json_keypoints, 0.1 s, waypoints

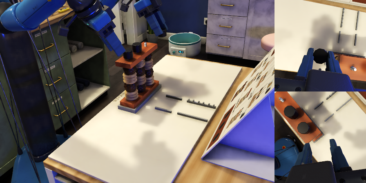R 644 12 247, 12 43 -89, 97 -25 1, 41. L 586 270 216, 47 12 -87, 24 -97 0, 29. Base. Camera 1271 -483 559, -64 58 -50, 70 71 -7
{"right": {"points": [629.3, -40.4, 354.6, 614.2, 19.5, 247.3, 673.1, 4.0, 247.6]}, "left": {"points": [529.2, 256.1, 320.3, 591.9, 246.2, 215.6, 579.9, 294.2, 215.5]}, "base": [0.0, 0.0, 0.000]}

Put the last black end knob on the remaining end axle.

{"right": {"points": [630.4, -40.8, 354.4, 614.6, 19.4, 247.4, 673.5, 4.0, 247.3]}, "left": {"points": [530.3, 233.2, 330.2, 589.4, 232.2, 225.3, 586.2, 251.9, 225.3]}, "base": [-0.2, -0.2, 0.000]}
